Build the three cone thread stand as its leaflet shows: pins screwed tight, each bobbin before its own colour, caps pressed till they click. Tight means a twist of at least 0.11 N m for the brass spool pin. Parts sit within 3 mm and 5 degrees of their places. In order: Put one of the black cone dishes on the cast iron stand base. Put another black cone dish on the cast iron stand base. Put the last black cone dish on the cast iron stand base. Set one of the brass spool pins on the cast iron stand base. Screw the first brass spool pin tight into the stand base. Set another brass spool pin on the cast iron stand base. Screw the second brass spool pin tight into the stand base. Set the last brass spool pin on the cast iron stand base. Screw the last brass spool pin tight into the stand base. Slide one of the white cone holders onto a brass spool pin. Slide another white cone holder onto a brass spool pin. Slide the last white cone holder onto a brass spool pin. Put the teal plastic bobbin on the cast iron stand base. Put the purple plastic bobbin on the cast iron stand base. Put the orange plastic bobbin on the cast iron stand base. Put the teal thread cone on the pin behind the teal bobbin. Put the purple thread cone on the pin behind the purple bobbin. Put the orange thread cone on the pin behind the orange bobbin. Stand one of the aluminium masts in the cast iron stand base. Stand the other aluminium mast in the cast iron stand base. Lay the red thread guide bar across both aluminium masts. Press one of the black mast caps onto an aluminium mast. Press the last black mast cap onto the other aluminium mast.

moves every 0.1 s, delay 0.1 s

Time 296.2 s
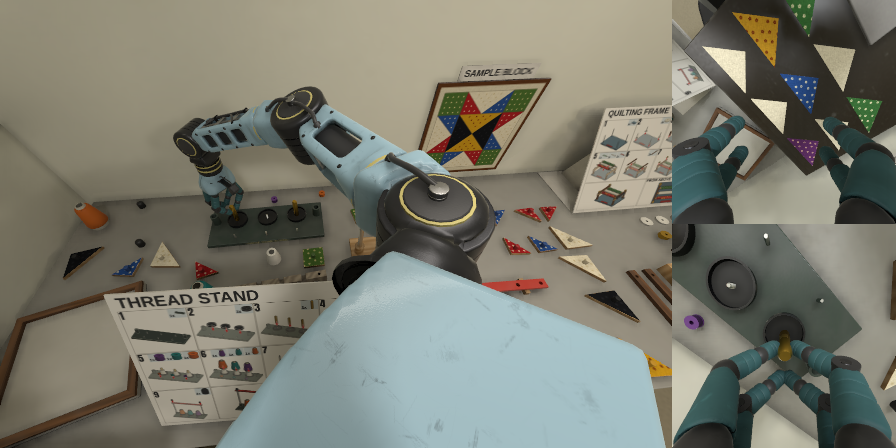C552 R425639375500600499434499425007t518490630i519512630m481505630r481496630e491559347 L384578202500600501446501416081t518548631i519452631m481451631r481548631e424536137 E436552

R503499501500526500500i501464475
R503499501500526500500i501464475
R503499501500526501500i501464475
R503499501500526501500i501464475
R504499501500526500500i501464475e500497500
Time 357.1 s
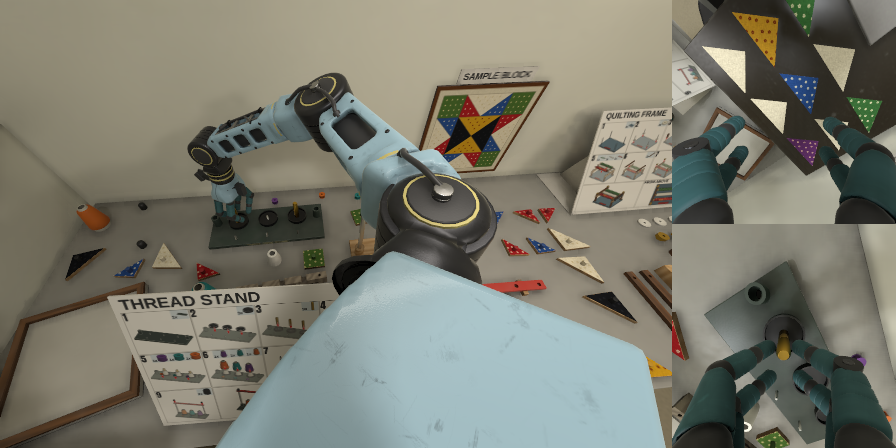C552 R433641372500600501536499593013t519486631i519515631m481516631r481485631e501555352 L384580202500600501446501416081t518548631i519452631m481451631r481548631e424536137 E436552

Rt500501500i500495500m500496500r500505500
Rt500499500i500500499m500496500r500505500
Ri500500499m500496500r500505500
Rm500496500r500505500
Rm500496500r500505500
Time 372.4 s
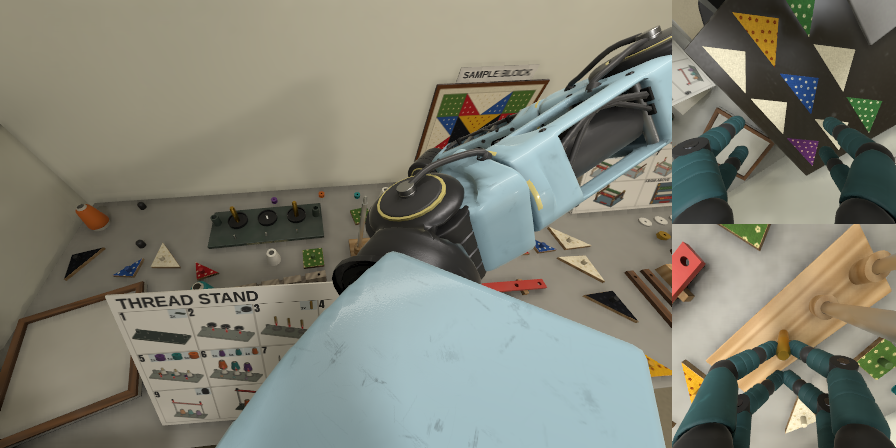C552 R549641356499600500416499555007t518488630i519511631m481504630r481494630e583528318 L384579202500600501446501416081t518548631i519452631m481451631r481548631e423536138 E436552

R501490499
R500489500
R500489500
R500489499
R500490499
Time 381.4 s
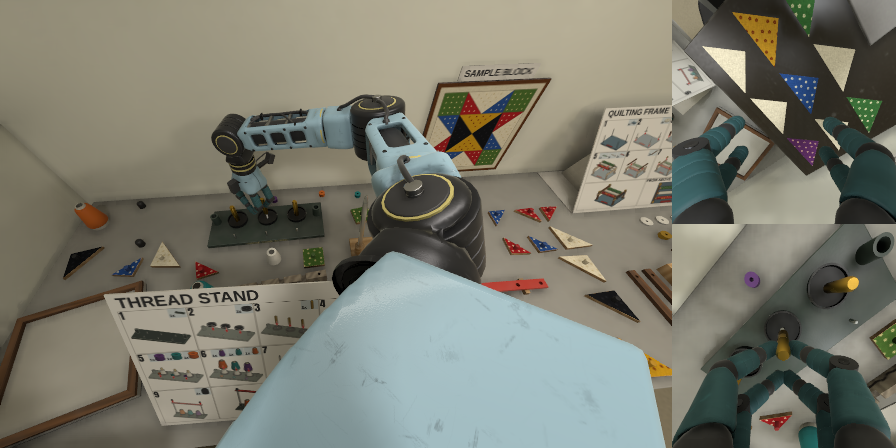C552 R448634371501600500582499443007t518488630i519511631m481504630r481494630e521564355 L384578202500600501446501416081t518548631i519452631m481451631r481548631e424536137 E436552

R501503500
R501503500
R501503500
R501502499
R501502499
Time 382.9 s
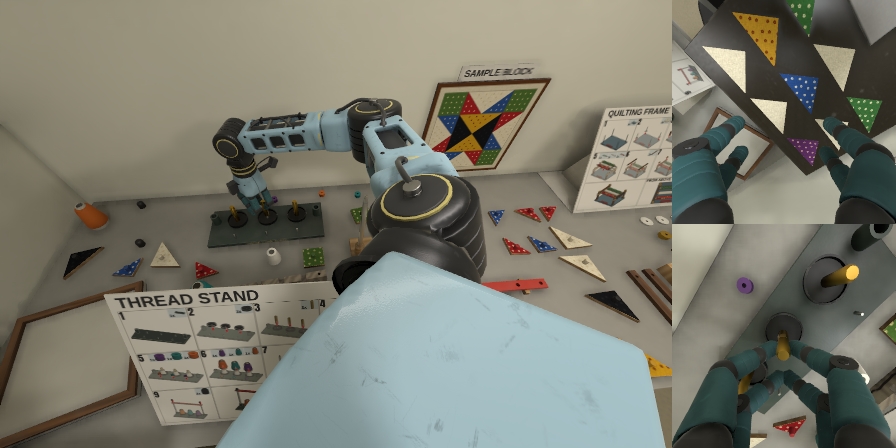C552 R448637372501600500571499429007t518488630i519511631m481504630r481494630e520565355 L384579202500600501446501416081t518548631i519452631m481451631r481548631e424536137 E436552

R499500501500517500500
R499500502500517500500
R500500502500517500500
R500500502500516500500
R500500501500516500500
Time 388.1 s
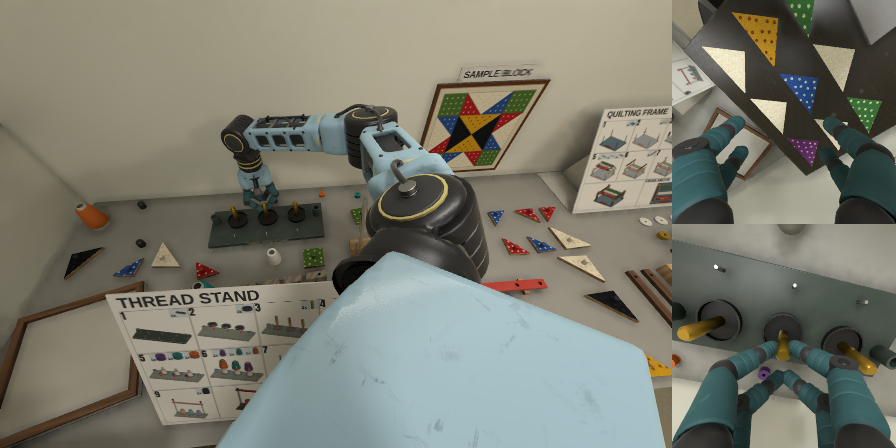C552 R448640380499600499404499472007t518488630i519511630m481504630r481494630e519568354 L384579202500600501446501416081t518548631i519452631m481451631r481548631e424536138 E436552

R506501501500526500500
R506501500500526500500
R506501500501527500500
R506501499501527500500
R506501499500527500500
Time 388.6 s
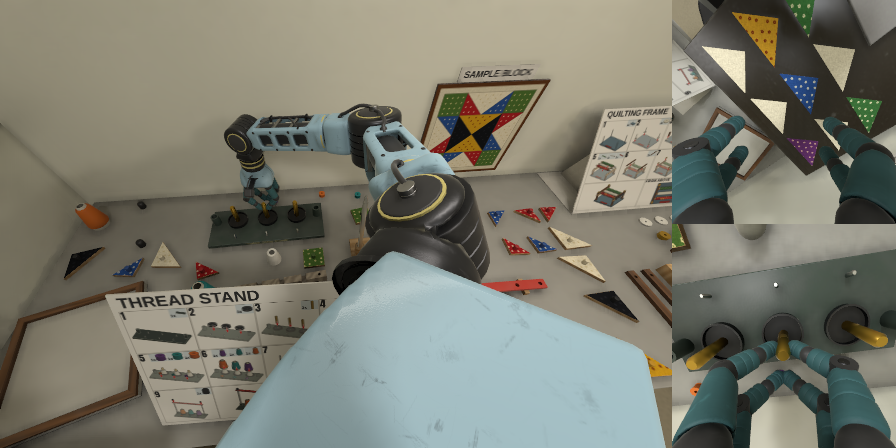C552 R449640380499600500400499507007t518488630i519511630m481504630r481494630e521568354 L384579202500600501446501416081t518548631i519452631m481451631r481548631e424536138 E436552

R506501499500527500500
R506501498500525500500
R505501498500519500500
hold
hold
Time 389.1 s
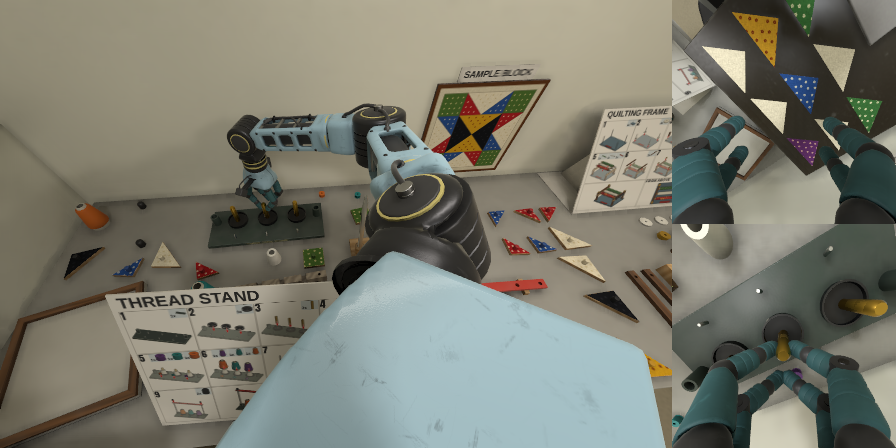C552 R451640380499600500406499535007t518488630i519511630m481504630r481494630e522568354 L384579202500600501446501416081t518548631i519452631m481451631r481548631e424536137 E436552

R502501499
hold
hold
R503501499500508500500
R504501498500515500500
R505501497500522500500
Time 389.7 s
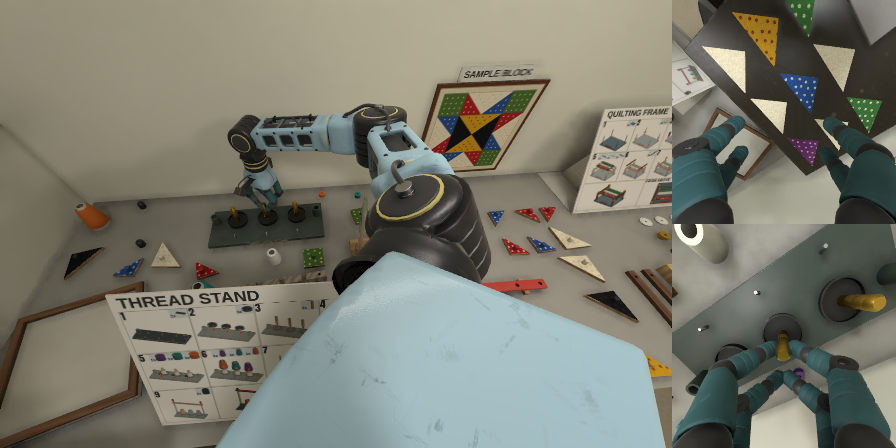C552 R451640380499600500409499542007t518488630i519511630m481504630r481494630e523568354 L384579202500600501446501416081t518548631i519452631m481451631r481548631e424536137 E436552

R505501497501525500500
R505501496501526500500
R505501496500526500500
R504501496500526500500
R504501496500526500500e501498500
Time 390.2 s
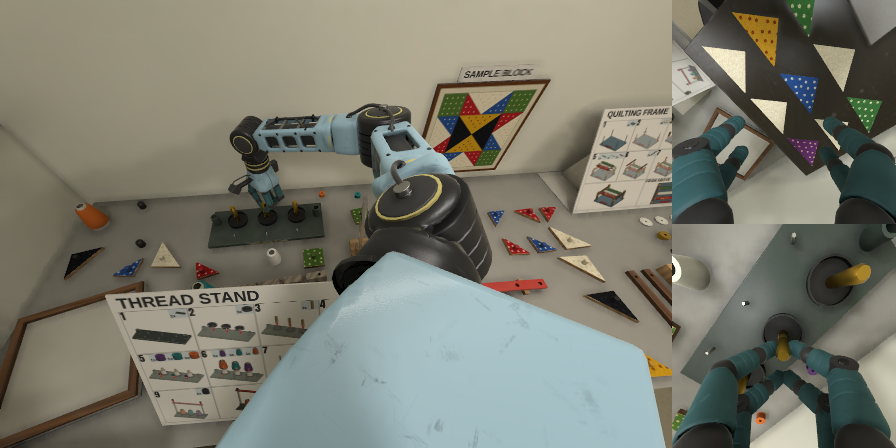C552 R452640380498600500428498570007t518488630i519511630m481504630r481494630e524568354 L384579202500600501446501416081t518548631i519452631m481451631r481548631e424536137 E436552

R504501496500527500500e501497500
R504501496500527500500e501498500
R503501495500527500500e501499500
R503501495500526500500
R503501495500526500500
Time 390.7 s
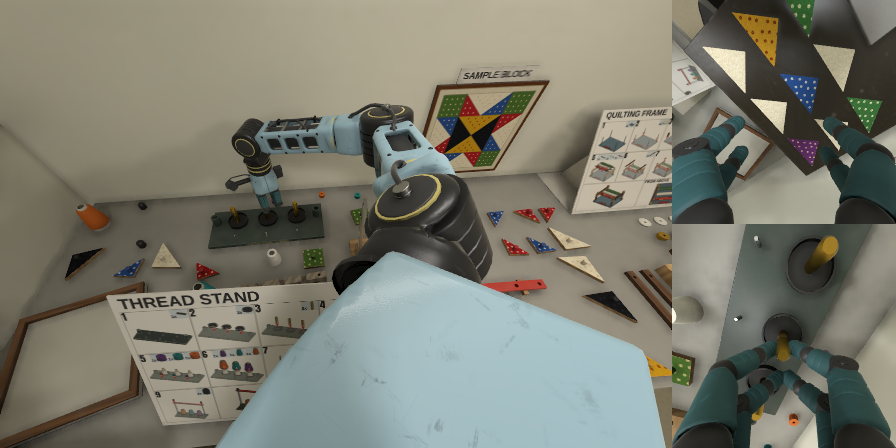C552 R453640379499600501457498590007t518488630i519511630m481504630r481494630e526567355 L384580202500600501446501416081t518548631i519452631m481451631r481548631e424536137 E436552

R503501495500526500500
R502501495500527500500
R502501494500527500500t501516493i499472484
R501501494499527500500i499472484
R501501494499526500500i499472484
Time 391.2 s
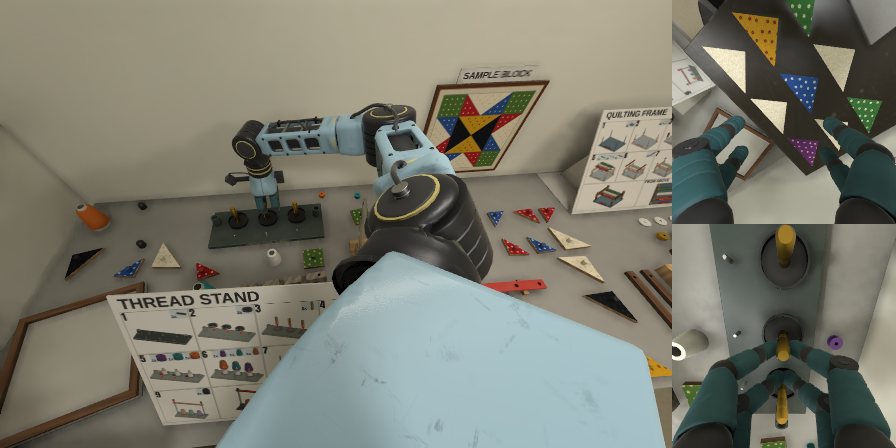C552 R454640377499600502491498600007t519488630i519511630m481504630r481494630e527567355 L384580202500600501446501416081t518548631i519452631m481451631r481548631e424536137 E436552

R500501495499526500500i499472484
R500501494500526500500i499472484
R500501494500527499500i499472484
R499501494500527499500i499472483
R499501495500527500500
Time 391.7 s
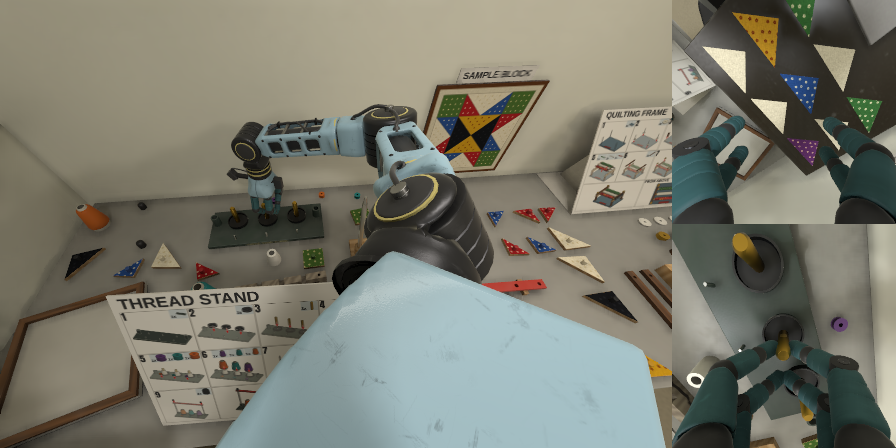C552 R454640376500600502526499597007t519488630i519511630m481504630r481494630e527568354 L384580202500600501446501416081t518548631i519452631m481451631r481548631e424536137 E436552

R499500495500526500500
R498501495500526500500
R498501495500526500500
R498501495500526500500
R498501495500526500500
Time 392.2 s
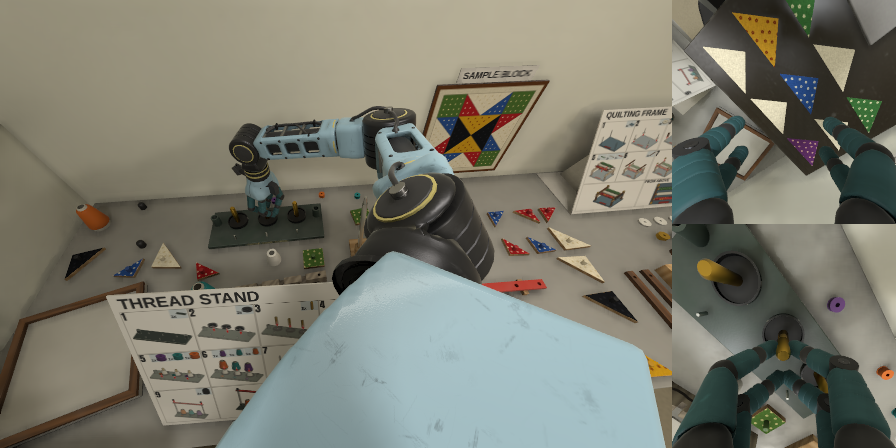C552 R454640374500600502557498582007t519488630i519511630m481504630r481494630e526569354 L384580202500600501446501416081t518548631i519452631m481451631r481548631e424536138 E436552

R497501496499526500500
R497501496499527500500e495500501
R496501496500527500500
R496501497500527500500
R496501497500526500500
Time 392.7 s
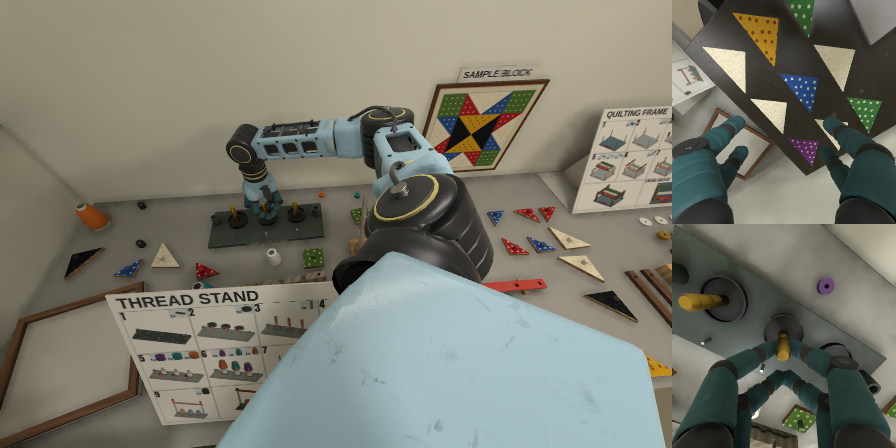C552 R453640373501600502582499557007t519488630i519511630m481504630r481494630e525568355 L384579202500600501446501416081t518548631i519452631m481451631r481548631e424536138 E436552

R496501498499526500500
R496501498500526500500
R496501499500526500500
R497501499500525500500
R497501500500523501500
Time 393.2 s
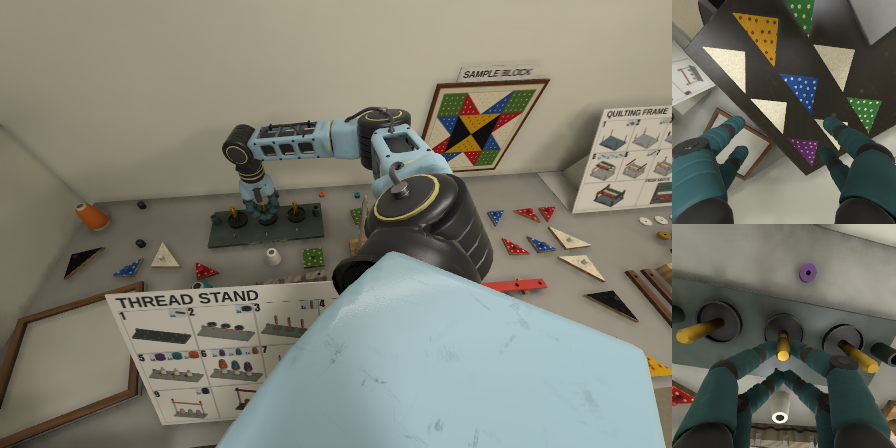C552 R452640372501600501597498526007t519488630i519511630m481504630r481494630e524569354 L384579202500600501446501416081t518548631i519452631m481451631r481548631e424536138 E436552

R497501500500519501500
R498501500500515500500
hold
hold
hold
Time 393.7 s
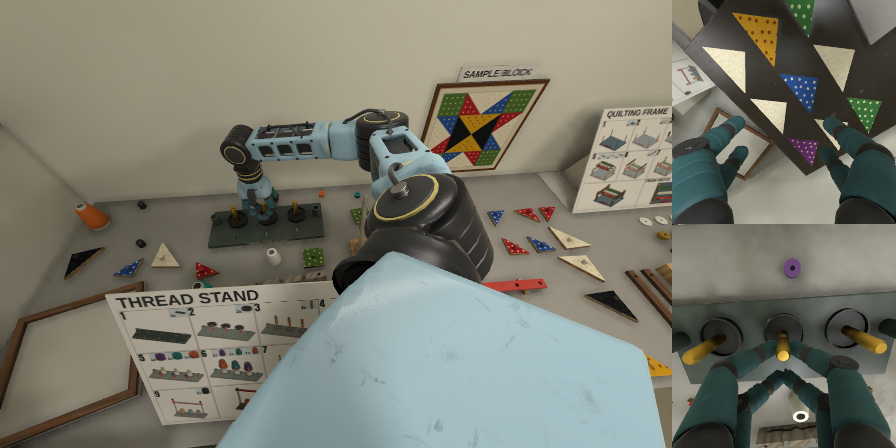C552 R451640372501600501600499507007t519488630i519511630m481504630r481494630e523570354 L384579202500600501446501416081t518548631i519452631m481451631r481548631e424536138 E436552

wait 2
Rt500508497i500485493m500487493r500513493
R500500500t500501500i500501500m500501500r500499500
Rt500498500i500502500m500502500r500498500
R500499500t500496500i500504500m500504500r500496500
R501499500t500489500i500509500m500514500r500487500
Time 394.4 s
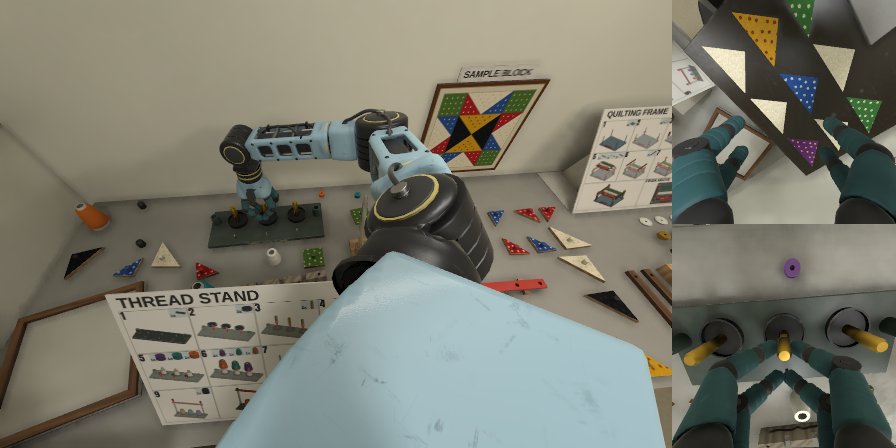C552 R451640372501600501600498507013t519486630i519515631m481507630r481492630e523570354 L384579202500600501446501416081t518548631i519452631m481451631r481548631e424536138 E436552

Ri500510500m500514500
Rt500496500i500506500r500490500
Ri500502500m500506500
hold
hold
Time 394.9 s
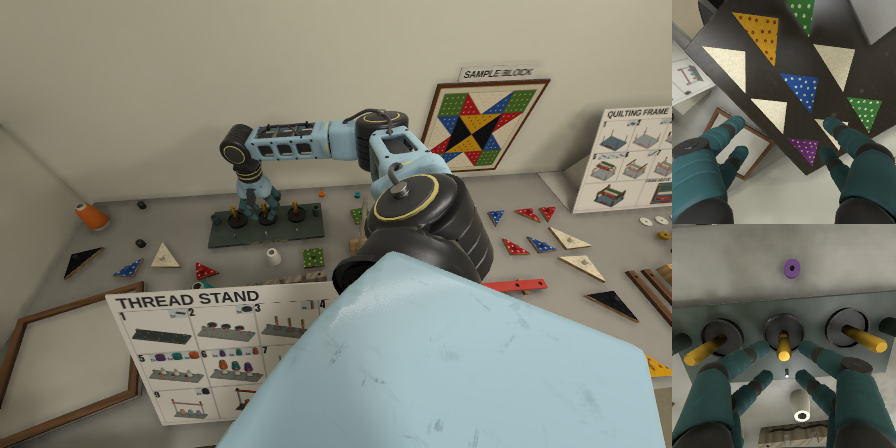C552 R451640372501600501600499507028t519478630i519522631m481522631r481479631e523570354 L384579202500600501446501416081t518548631i519452631m481451631r481548631e424536137 E436552

Rr500499500
R500499499500500501500
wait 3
R502500500500493500500
R504500500500483500500
R506500500500470500500
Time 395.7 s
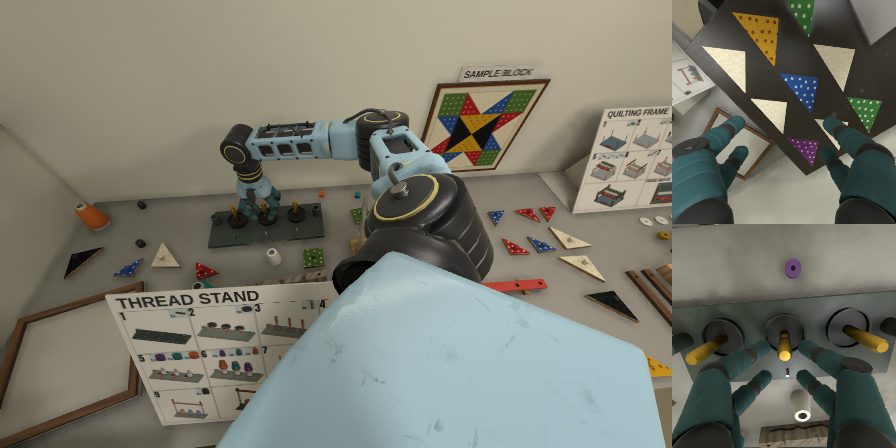C552 R451640372501600501600499510028t519478630i519522631m481522631r481478631e524569354 L384579202500600501446501416081t518548631i519452631m481451631r481548631e424536137 E436552

R507500501500459500500
R508499502500452500500
R509499503500448500500
R509499505500447500500
R508500506500447500500e502495501
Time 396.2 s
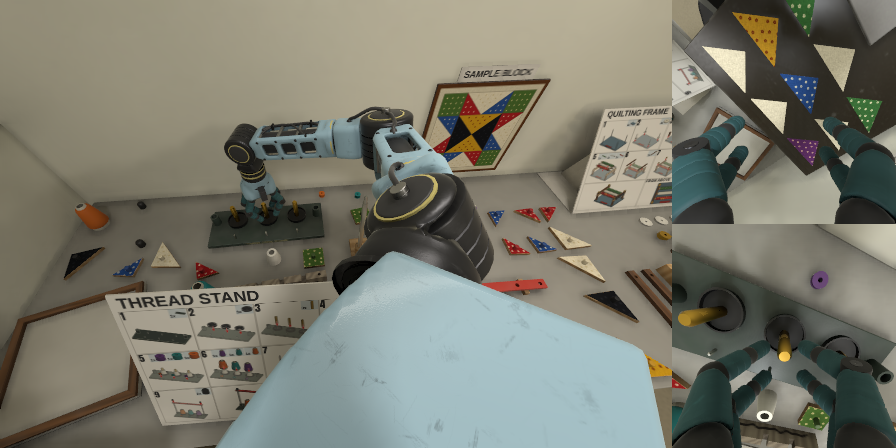C552 R453640373500600501579499562028t519478630i519522631m481522631r481478631e526568354 L384579202500600501446501416081t518548631i519452631m481451631r481548631e424536137 E436552

R506500506500447500500e500495501
R505500507500447500500
R503499508500447500500
R502499508500447500500
R501499508500447500500
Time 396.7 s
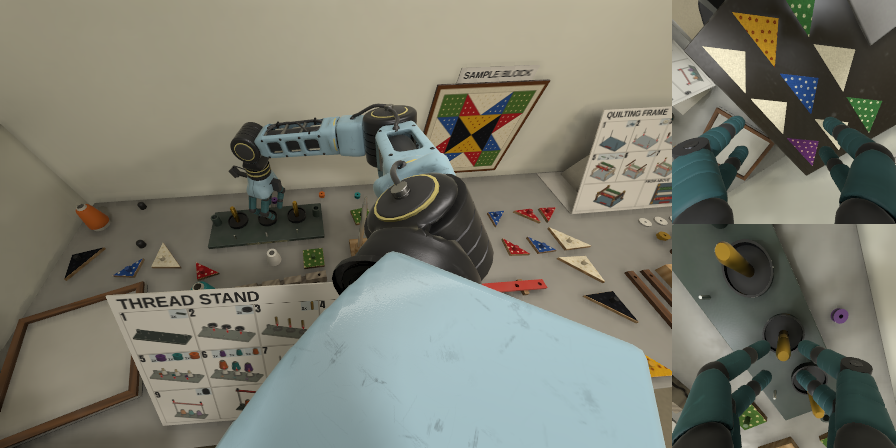C552 R454640376499600501519499598028t519478630i519522631m481522631r481478631e527567355 L384580202500600501446501416081t518548631i519452631m481451631r481548631e424536137 E436552

R500499508500447500500
R499499508500447500500
R498499507500447500500
R497498506501447500500
R496498505501447500500
